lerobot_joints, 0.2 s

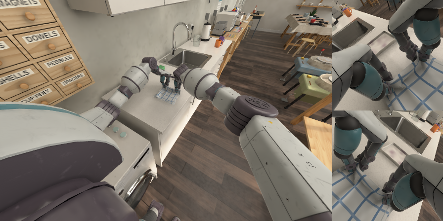R joints 84 -14 -90 46 -130 55 -125, 788 376 949, -4 6 -100, 95 31 -1, 0, tips 21 48 153, 31 65 156, 6 64 153. L joints 44 40 -11 74 55 -71 -17, 784 487 950, -3 -7 -100, -96 27 1, 0, tips 21 -48 153, 32 -65 156, 6 -63 152. Torso joints 557. Head 33 49. Camera 112 43 1534, 55 36 -75, 54 -84 0
{"right_j1.pos": 83.5, "right_j2.pos": -14.1, "right_j3.pos": -90.4, "right_j4.pos": 46.3, "right_j5.pos": -130.4, "right_j6.pos": 54.7, "right_j7.pos": -124.8, "right_grip.pos": 0, "right_thumb_x.pos": 20.5, "right_thumb_y.pos": 47.8, "right_thumb_z.pos": 153.1, "right_index_x.pos": 30.6, "right_index_y.pos": 65.0, "right_index_z.pos": 155.5, "right_middle_x.pos": 5.7, "right_middle_y.pos": 64.0, "right_middle_z.pos": 152.8, "left_j1.pos": 43.9, "left_j2.pos": 40.1, "left_j3.pos": -11.0, "left_j4.pos": 74.0, "left_j5.pos": 55.5, "left_j6.pos": -71.4, "left_j7.pos": -16.6, "left_grip.pos": 0, "left_thumb_x.pos": 20.6, "left_thumb_y.pos": -48.2, "left_thumb_z.pos": 153.0, "left_index_x.pos": 31.7, "left_index_y.pos": -64.5, "left_index_z.pos": 155.5, "left_middle_x.pos": 5.7, "left_middle_y.pos": -63.4, "left_middle_z.pos": 152.2, "t1.pos": 556.7, "pan.pos": 33.0, "tilt.pos": 48.6}

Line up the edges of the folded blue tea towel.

{"right_j1.pos": 83.1, "right_j2.pos": -14.6, "right_j3.pos": -90.7, "right_j4.pos": 44.5, "right_j5.pos": -130.8, "right_j6.pos": 53.2, "right_j7.pos": -125.2, "right_grip.pos": 0, "right_thumb_x.pos": 25.8, "right_thumb_y.pos": 80.7, "right_thumb_z.pos": 138.5, "right_index_x.pos": 28.3, "right_index_y.pos": 40.2, "right_index_z.pos": 143.8, "right_middle_x.pos": 6.5, "right_middle_y.pos": 57.3, "right_middle_z.pos": 149.5, "left_j1.pos": 44.1, "left_j2.pos": 39.6, "left_j3.pos": -11.3, "left_j4.pos": 72.7, "left_j5.pos": 55.0, "left_j6.pos": -70.0, "left_j7.pos": -17.5, "left_grip.pos": 0, "left_thumb_x.pos": 25.1, "left_thumb_y.pos": -80.7, "left_thumb_z.pos": 138.2, "left_index_x.pos": 27.8, "left_index_y.pos": -39.1, "left_index_z.pos": 143.4, "left_middle_x.pos": 6.0, "left_middle_y.pos": -57.9, "left_middle_z.pos": 149.4, "t1.pos": 556.9, "pan.pos": 33.0, "tilt.pos": 48.6}
